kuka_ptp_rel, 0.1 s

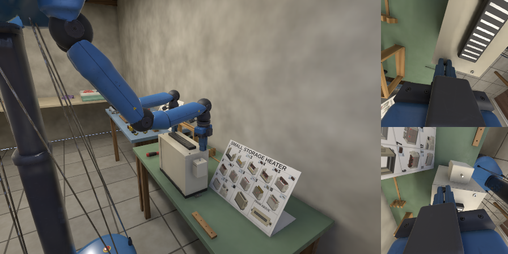R joints -5 26 73 0 -99 74, 593 -169 268, 0 0 -100, -93 -36 0, 8. L joints -7 26 73 0 -99 -74, 589 158 267, 0 0 -100, -99 -16 0, 8. Torso joints 844. Base. Camera 52 -956 708, 48 81 -32, 86 -51 0

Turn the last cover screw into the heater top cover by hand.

R: PTP_REL {A1 0.07, A2 0.16, A3 -0.27, A4 0.19, A5 -0.06, A6 12.14}
R: GRIP(0.0)
L: PTP_REL {A1 -0.08, A2 0.01, A3 -0.03, A4 -0.14, A5 0.05, A6 -12.08}
L: GRIP(0.0)
